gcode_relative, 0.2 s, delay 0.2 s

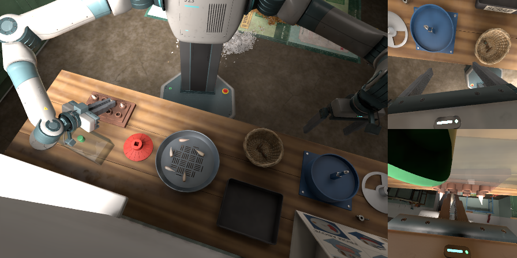R 398 -360 58, -73 42 -54, -50 -86 0, 11. L 521 432 159, 0 0 -100, 0 -100 0, 128. Base. Camera 847 -25 851, -40 1 -91, -4 100 2

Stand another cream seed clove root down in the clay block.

T1 G91 G1 X-0.1 Y0.1 Z0.4 A0.0 B0.0 C0.0 S21.1
